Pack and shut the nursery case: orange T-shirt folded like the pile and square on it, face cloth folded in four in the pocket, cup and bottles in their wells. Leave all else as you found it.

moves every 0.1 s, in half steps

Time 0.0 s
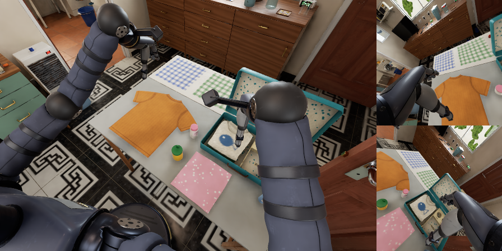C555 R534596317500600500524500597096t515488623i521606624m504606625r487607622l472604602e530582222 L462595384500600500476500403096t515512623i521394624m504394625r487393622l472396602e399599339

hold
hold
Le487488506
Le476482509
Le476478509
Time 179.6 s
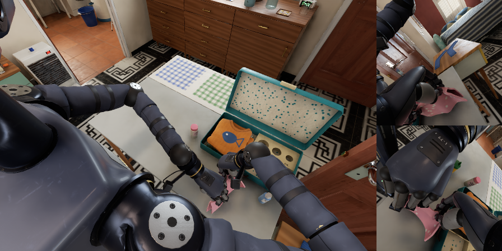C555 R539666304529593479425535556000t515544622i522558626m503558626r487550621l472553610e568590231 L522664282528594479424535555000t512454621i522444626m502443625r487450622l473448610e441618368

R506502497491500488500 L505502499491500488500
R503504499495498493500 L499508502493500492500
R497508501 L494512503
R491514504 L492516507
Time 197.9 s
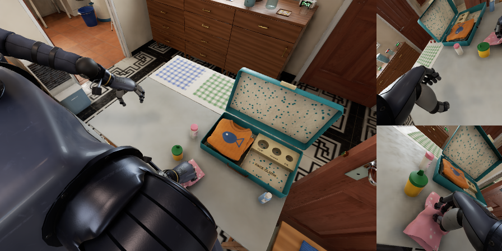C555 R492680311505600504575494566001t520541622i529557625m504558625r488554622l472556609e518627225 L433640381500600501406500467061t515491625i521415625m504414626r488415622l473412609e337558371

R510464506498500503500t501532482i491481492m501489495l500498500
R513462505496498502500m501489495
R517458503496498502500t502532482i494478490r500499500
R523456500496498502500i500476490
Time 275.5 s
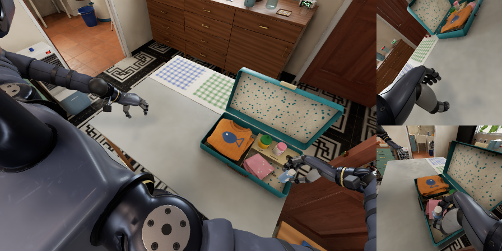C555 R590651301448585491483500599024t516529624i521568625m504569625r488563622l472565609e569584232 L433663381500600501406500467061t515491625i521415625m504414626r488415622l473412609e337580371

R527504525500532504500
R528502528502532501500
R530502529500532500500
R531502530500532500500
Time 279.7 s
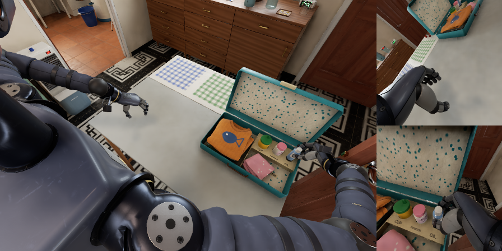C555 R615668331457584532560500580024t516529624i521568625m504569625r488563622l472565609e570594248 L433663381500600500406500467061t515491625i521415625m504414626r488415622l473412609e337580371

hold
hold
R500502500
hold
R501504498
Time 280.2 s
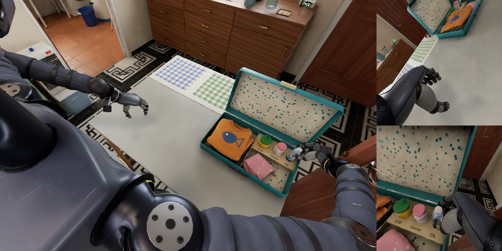C555 R615668331457584532559500580024t516529624i521568625m504569625r488563622l472565609e570595248 L433663381500600500406500467061t515491625i521415625m504414626r488415622l473412609e337580371

hold
R499504497
R498504499
R500504500
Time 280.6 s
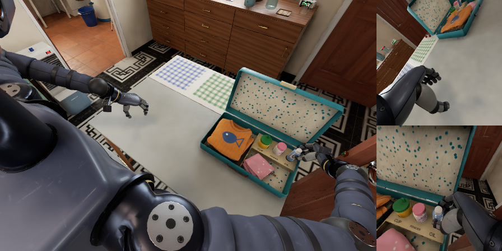C555 R615669330457584532559500580024t516529624i521568625m504569625r488563622l472565609e569595248 L433663381500600501406500467061t515491625i521415625m504414626r488415622l473412609e337580371

R500504500
R500504500
R500504500
R500504500
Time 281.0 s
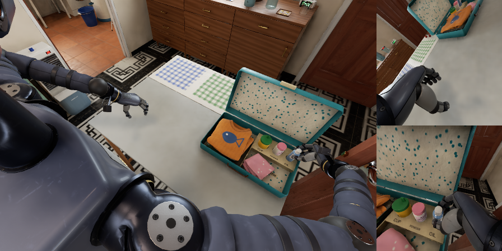C555 R616670330457584532559500580024t516529624i521568625m504569625r488563622l472565609e569596249 L433663381500600501406500467061t515491625i521415625m504414626r488415622l473412609e337580371

R500504500
R500506500
R498506499
hold
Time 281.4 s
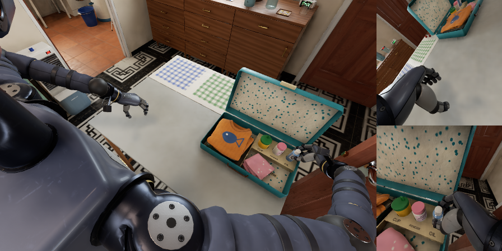C555 R615671330457584532559500580024t516529624i521568625m504569625r488563622l472565609e569597249 L433663381500600500406500467061t515491625i521415625m504414626r488415622l473412609e337580371

hold
hold
R500502500
R500506500
R497506501
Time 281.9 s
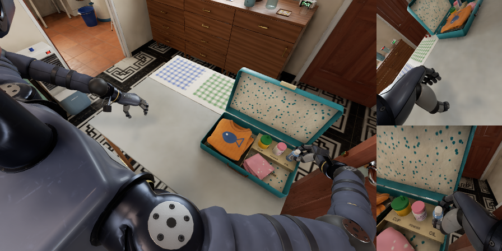C555 R615672330457584532559500580024t516529624i521568625m504569625r488563622l472565609e569597250 L433663381500600501406500467061t515491625i521415625m504414626r488415622l473412609e337580371

R498506499
R500504500
R500504500
R500504500
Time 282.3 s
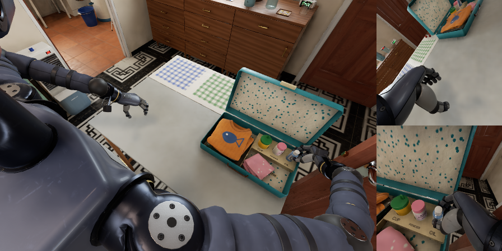C555 R615673330457584532560500580024t516529624i521568625m504569625r488563622l472565609e569598250 L433663381500600501406500467061t515491625i521415625m504414626r488415622l473412609e337580371

R498506499
hold
R497504501
R496504502
hold
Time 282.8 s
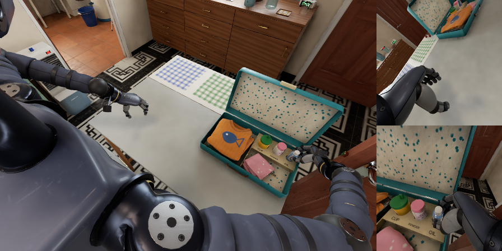C555 R615673330457585532560500580024t516529624i521568625m504569625r488563622l473565609e569598250 L433663381500600501406500467061t515491625i521415625m504414626r488415622l473412609e337580371

Rt501508498i499494499
Rt500503500i500498500m500499500
Rt500499500i500501500m500501500r500501500l500501500
Rt500498500i500502500m500502500r500503500l500503500
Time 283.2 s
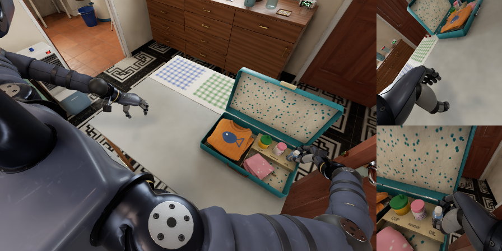C555 R615673330458585532560500580026t516528624i521569626m504570625r488563622l473565609e569598250 L433663381500600501406500467061t515491625i521415625m504414626r488415622l473412609e337580371

R496504502t500497500i500503500m500504500r500504500l500504500
Rt500497500i500503500m500504500r500504500l500505500
Ri500501500m500501500
Rl500504500
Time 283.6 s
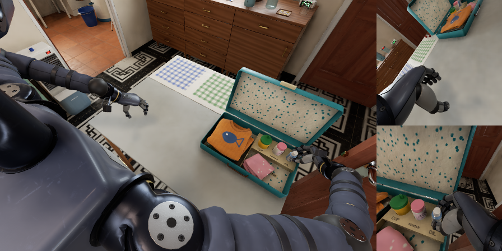C555 R615673330457585532560500580032t516525624i521572626m504573625r488568622l473569609e569598250 L433663381500600501406500467061t515491625i521415625m504414626r488415622l473412609e337580371

Rt500495500i500502500m500501500r500504500l500508500
Rt500493500i500504500m500503500r500508500l500512500
Rl500513500
Rm500502500r500505500l499509500
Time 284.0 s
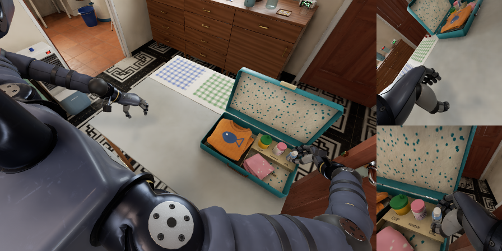C555 R615674330457585532560500580042t515519624i521576626m504576625r488576622l473581609e569598250 L433663381500600501406500467061t515491625i521415625m504414626r488415622l473412609e337580371

Rl499505499
hold
R498502499l500501500
Rl500499500
Rl500498501
Rl500497501
Rl500496501
hold
Rl500496500
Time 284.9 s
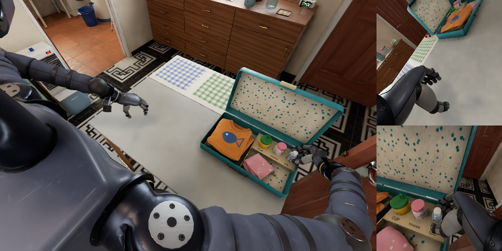C555 R615674330457585532560500580043t515518624i521576626m504576625r488577622l472582609e569598250 L433663381500600501406500467061t515491625i521415625m504414626r488415622l473412609e337580371

Rl500495500
Rl500495500
Rl500495500e498514499
Re494524494
Re494526494
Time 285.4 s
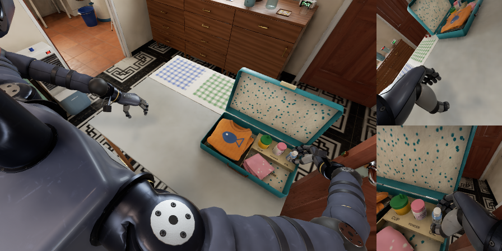C555 R615674330457585532560500580043t515518624i521576626m504576625r488577622l472578609e568601249 L433663381500600501406500467061t515491625i521415625m504414626r488415622l473412609e337580371

R497502501l501497501e493524496
Re492524498
Re492526498
Re492524498
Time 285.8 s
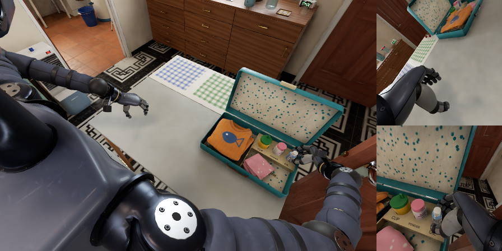C555 R615674330457584532560500580043t515518624i521576626m504576625r488577622l472576610e566606248 L433663381500600500406500467061t515491625i521415625m504414626r488415622l473412609e337580371

R498500503l502500500e490526501
R498498503e489526503
Rl502501499e489526503
Rl502502499e488526505
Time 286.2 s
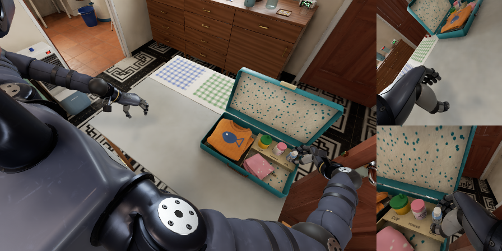C555 R615674330457584532560500580043t515518624i521576626m504576625r488577622l471577609e564611248 L433663381500600501406500467061t515491625i521415625m504414626r488415622l473412609e337580371

Rl503502499e487528506
Rl503502500e488528509
Rl503502500e489526512
Re486526513
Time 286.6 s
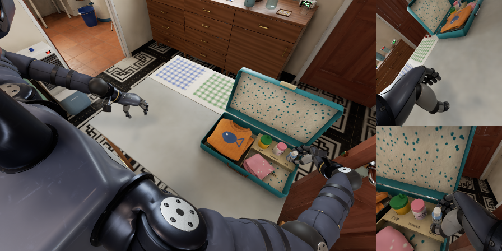C555 R615674330457584532560500580043t515518624i521576626m504576625r488577622l472578609e561617249 L433663381500600501406500467061t515491625i521415625m504414626r488415622l473412609e337580371

Re486526517
Re485524519
Re485524522
R499490502e488520516
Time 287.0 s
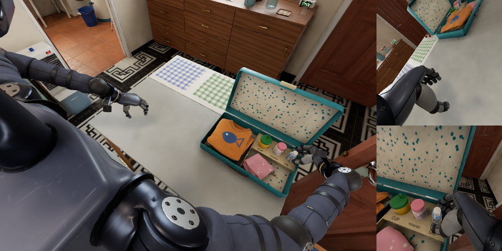C555 R615674330457584532560500580043t515518624i521576626m504576625r488577622l472579609e558622252 L433663381500600501406500467061t515491625i521415625m504414626r488415622l473412609e337580371

R500472500l503501500e497508505
R500458500
R502456497l499500500
R503458495l498499500
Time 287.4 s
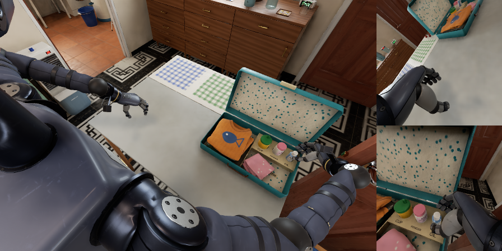C555 R615666330457584532560500580043t515518624i521576626m504576625r488577622l474579609e557622251 L433663381500600501406500467061t515491625i521415625m504414626r488415622l473412609e337580371

R502458497
R496462500498498499500
R489464498493500492500
R478464501491500488500e489516482
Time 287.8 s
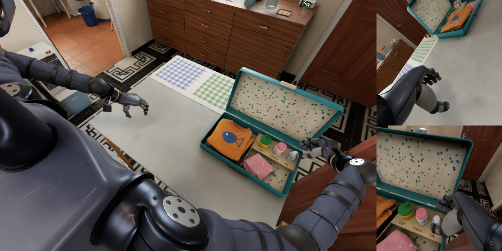C555 R615659330459586530559500580043t515518624i521576626m504576625r488577622l473579609e558621247 L433663381500600500406500467061t515491625i521415625m504414626r488415622l473412609e337580371

R468462503492498486500e465552521
R463464500492498486500e446572554
R463468492489500487500e445562556
R460468493486500488500e453546549
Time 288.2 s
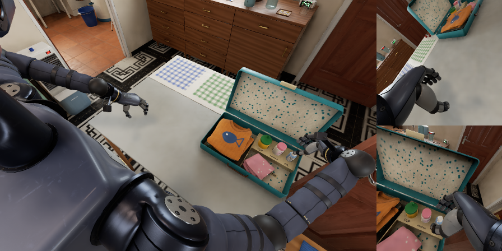C555 R607650329470593523559499581043t515518624i521576626m504576625r488577622l473579609e549633254 L433663381500600500406500467061t515491625i521415625m504414626r488415622l473412609e337580371

R459466495487500486500e462532545
R460462498489500487500e467524541
R461460500488500484500e471518539
R459460504489498482500e475516536
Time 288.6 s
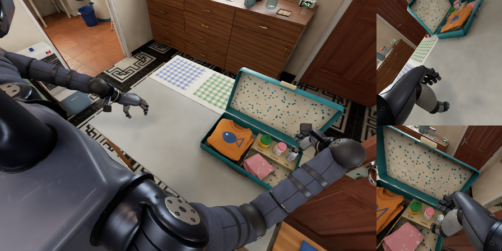C555 R599642328481597515560499580043t515518624i521576626m504576625r488577622l473579609e541639262 L433663381500600501406500467061t515491625i521415625m504414626r488415622l473412609e337580371

R456460504489498482500e475512532
R454460503488500484500e477510528
R453460505488500484500e479508529
R451460504489498482500e481506528
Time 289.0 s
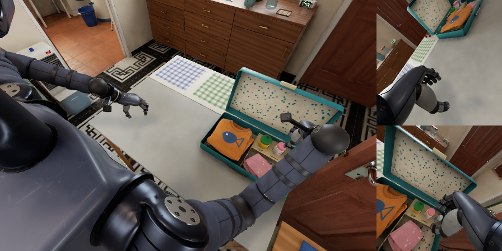C555 R589634328494600508560497580043t515518624i521576626m504576625r488577622l473579609e536641269 L433663381500600500406500467061t515491625i521415625m504414626r488415622l473412609e337580371

R450458503488498481500e484504528
R460466502490500485500e490500522
R481482501
hold
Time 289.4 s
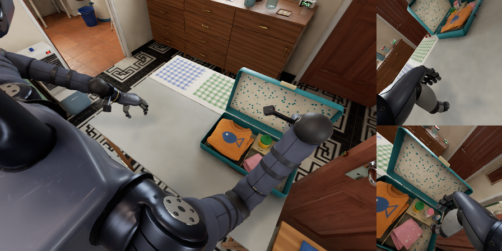C555 R583628328503600503559496580043t515518624i521576626m504576625r488577622l473579609e533642273 L433663381500600500406500467061t515491625i521415625m504414626r488415622l473412609e337580371

hold
hold
hold
hold
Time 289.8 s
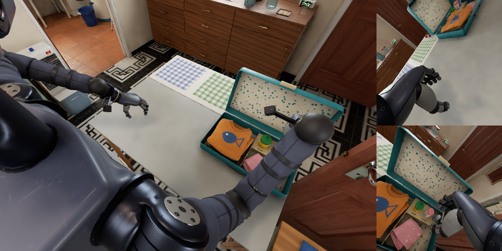C555 R583628328503600503559496581043t515518624i521576626m504576625r488577622l473579609e533642273 L433663381500600501406500467061t515491625i521415625m504414626r488415622l473412609e337580371

R499498502501498498500
R500492512503494495500
R500484523505488491500e507494500
R499474538510480487500e513490498
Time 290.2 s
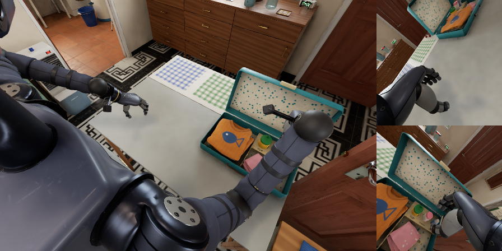C555 R583625332507600506553491584043t515518624i521576626m504576625r488577622l473579609e534641273 L433663381500600501406500467061t515491625i521415625m504414626r488415622l473412609e337580371

R496466551514474480500e518490497
R490458561516468477500e520488498
R482448571520462473500e523484497
R474440577524458470500e526480494
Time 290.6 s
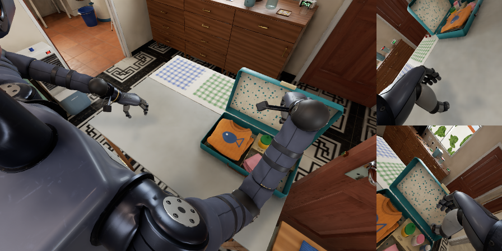C555 R581615347522595522527472592043t515518624i521576626m504576625r488577622l473579609e539638273 L433663381500600501406500467061t515491625i521415625m504414626r488415622l473412609e337580371

R464436583527454469500e529478494
R453432586530452469500e532474493
R440430583533450471500e531474490
R430430577537450473500e532472489
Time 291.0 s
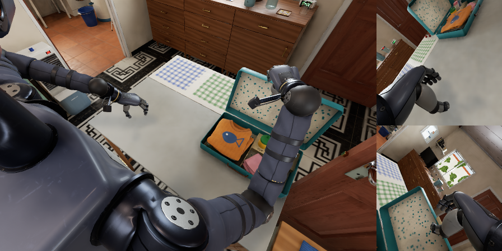C555 R570600366529581551486451586043t515518624i521576626m504576625r488577622l473579609e546632272 L433663381500600500406500467061t515491625i521415625m504414626r488415622l473412609e337580371

R424430572539452476500e533468487
R420432562540456479500e534466485
R423436550541460485500e535464483
R431440539542464492500e534464481
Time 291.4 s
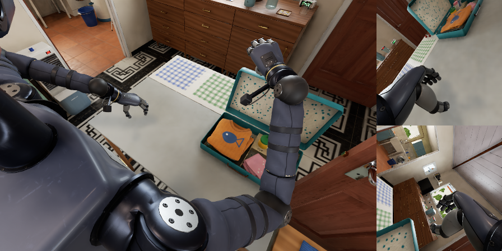C555 R555587378521562576457436564043t515518624i521576626m504576625r488577622l473579609e553625269 L433663381500600500406500467061t515491625i521415625m504414626r488415622l473412609e337580371

R445446531540472498500e533462480
R461450524539480504500e532460477
R481458517538488510500e528460475
R498464511534496517500e524464475
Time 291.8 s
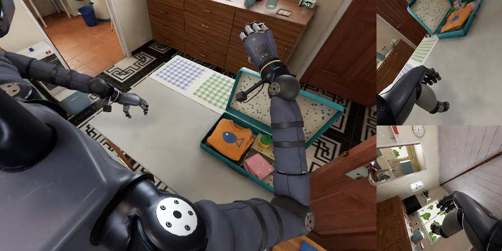C555 R546574385506535593451419533043t515518624i521576626m504576625r488577622l473579609e560616264 L433663381500600501406500467061t515491625i521415625m504414626r488415622l473412609e337580371

R511470504530504524500e520470477
R526478499527512529500e516476477
R540488498521520531500e513480477
R556502495514526531500
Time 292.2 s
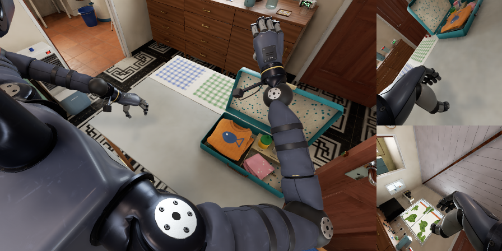C555 R553570385511520597473406522043t515518624i521576626m504576625r488577622l473579609e564610259 L433663381500600501406500467061t515491625i521415625m504414626r488415622l473412609e337580371

R564516493508530530500
R573528489503534527500
R577540487498536524500
R577548482493536524500
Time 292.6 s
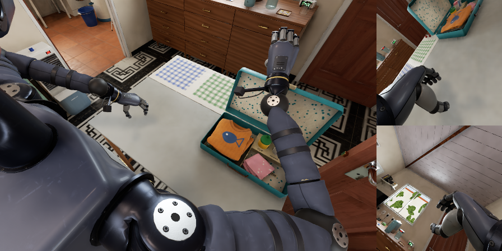C555 R570577382531523592498403525043t515518624i521576626m504576625r488577622l473579609e566606254 L433663381500600501406500467061t515491625i521415625m504414626r488415622l473412609e337580371

R572552479490536522500
R564554477487534518500e506484485
R555552476488530514500e507482488
R548544477489526512500e504488489
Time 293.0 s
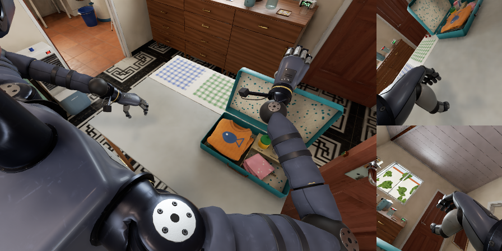C555 R584589377548535581517406531043t515518624i521576626m504576625r488577622l473579609e567603251 L433663381500600500406500467061t515491625i521415625m504414626r488415622l473412609e337580371

R538538478490520510500e502492492
R526530483492516507500
R516518488494510503500
R506508494496504502500
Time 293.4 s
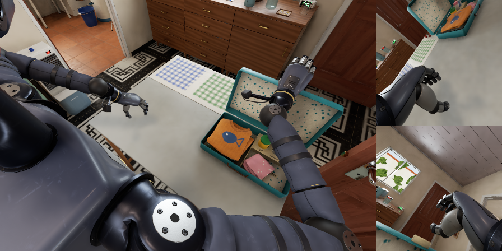C555 R589595373553542573525409534043t515518624i521576626m504576625r488577622l473579609e567602250 L433663381500600500406500467061t515491625i521415625m504414626r488415622l473412609e337580371

hold
hold
R501500503497500501500
R503500506489500507500
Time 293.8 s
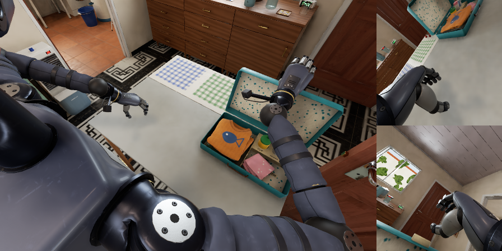C555 R589595374553544572526410536043t515518624i521576626m504576625r488577622l473579609e568602250 L433663381500600501406500467061t515491625i521415625m504414626r488415622l473412609e337580371

R507502511480500514500r500499500
R509502512477500516500
R507502511476500518500
R507502511476500518500
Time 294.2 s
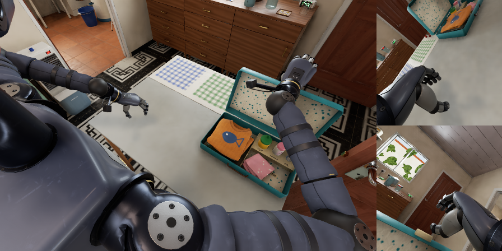C555 R591596376547560565535420548043t515518624i521576626m504576625r488576622l473579609e569595252 L433663381500600501406500467061t515491625i521415625m504414626r488415622l473412609e337580371

R508504509476500518500t500501500i500499500m500499500l500499500
R510504510475500520500
R509506512475500520500e505462528
R509506512476500518500e504458525
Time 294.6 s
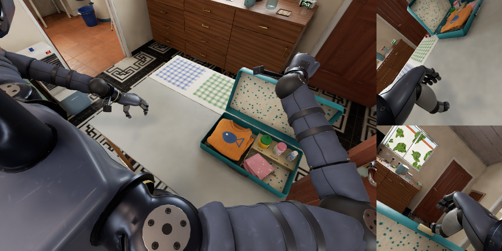C555 R593598378536579550547438563041t516519624i521575626m504575625r488576622l473578609e571588257 L433663381500600501406500467061t515491625i521415625m504414626r488415622l473412609e337580371

R510506510476500518500i500499500r500499500e501466531
R508506509476500518500
R507510511476500518500l500499500
R509510512477500516500m500499500
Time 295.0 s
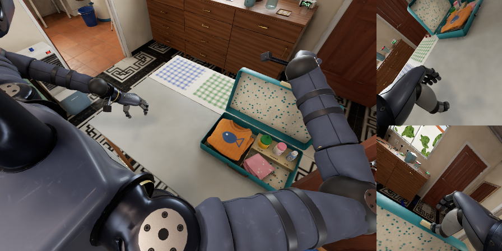C555 R594600380525590535554457573041t516519624i521574626m504575625r488575622l473577609e570582264 L433663381500600501406500467061t515491625i521415625m504414626r488415622l473412609e337580371

R509510512477500516500i500499500r500499500l500499500
R507512511476500518500t500505500i500497500m500498500
R506512510476500518500t499500500i500499500m500499500l500499500
R507512508477500516500t499500500
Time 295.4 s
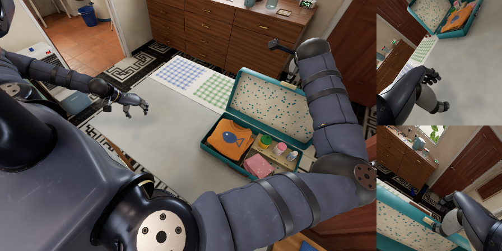C555 R596603381512598517558479579037t515521624i521573626m504574625r488574622l472576609e568578274 L433663381500600501406500467061t515491625i521415625m504414626r488415622l473412609e337580371

R508514509477500516500t500499500r500499500l500499500
R508516509477500516500
R507516508478500515500
R504510505485500510500
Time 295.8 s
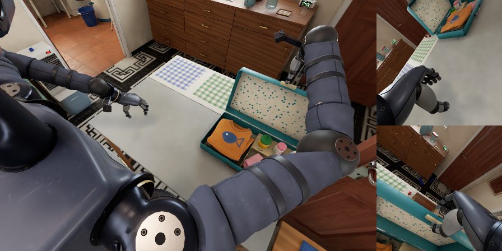C555 R597607383500600501559499581038t515520624i521573626m504574625r488573622l472576609e564575285 L433663381500600501406500467061t515491625i521415625m504414626r488415622l473412609e337580371

hold
hold
hold
hold
